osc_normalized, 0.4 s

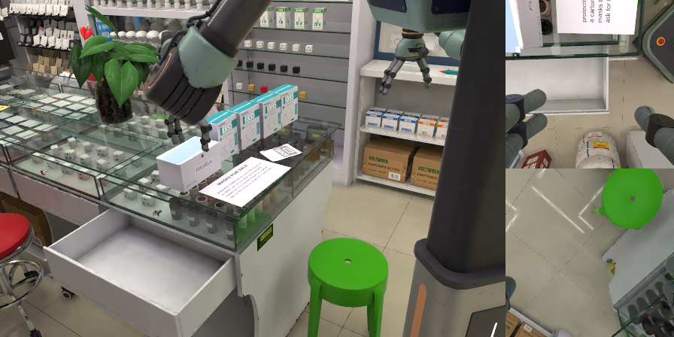R 545 -237 1034, 0 0 -100, 0 100 0, 126, tips 0 -75 146, 12 74 147, -12 74 147. L 412 437 1005, 0 0 -100, -76 -64 0, 77, tips 0 49 146, 12 -46 147, -12 -46 147. Camera -558 475 1425, 87 -17 -47, -22 -97 -5

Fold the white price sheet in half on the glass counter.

[0.000, 0.001, 0.000, 0.000, 0.000, 0.000, -1.00, 0.000, 0.000, 0.000, 0.000, 0.000, 0.000, 0.000, 0.000, 0.000, 0.194, -0.343, -0.122, 0.000, -0.003, -0.738, -0.11, 0.000, -0.003, 0.000, 0.000, 0.003, 0.000, 0.000, 0.003, 0.000]
